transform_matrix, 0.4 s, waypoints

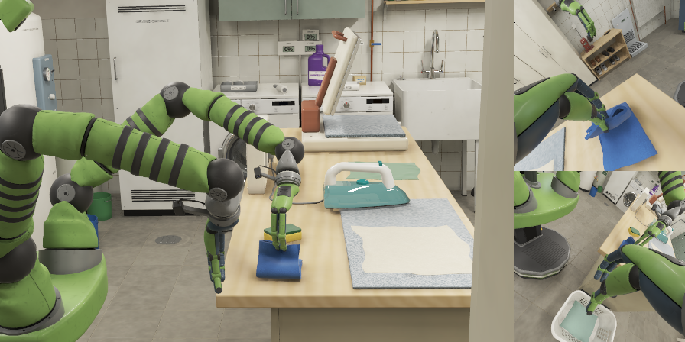R 540 -357 1029, 1 -9 -100, -14 99 -9, 50, tips 15 8 146, 23 73 144, 6 73 144. L 656 35 957, 0 -11 -99, 8 99 -11, 3, tips 15 -28 148, 23 -44 144, 6 -47 145. Camera 713 -1742 1621, -6 97 -25, 100 6 -3
right matrix: -0.991 -0.137 0.009 0.540 -0.137 0.987 -0.085 -0.357 0.003 -0.086 -0.996 1.029; gripper: 0.050; thumb: 0.015 0.008 0.146; index: 0.023 0.073 0.144; middle: 0.006 0.073 0.144
left matrix: -0.997 0.082 0.000 0.656 0.082 0.991 -0.107 0.035 -0.009 -0.107 -0.994 0.957; gripper: 0.003; thumb: 0.015 -0.028 0.148; index: 0.023 -0.044 0.144; middle: 0.006 -0.047 0.145

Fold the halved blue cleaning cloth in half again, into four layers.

left matrix: -0.997 0.077 -0.023 0.659 0.080 0.947 -0.310 0.076 -0.003 -0.310 -0.951 0.927; gripper: 0.000; thumb: 0.017 -0.067 0.141; index: 0.016 -0.021 0.130; middle: 0.005 -0.033 0.137
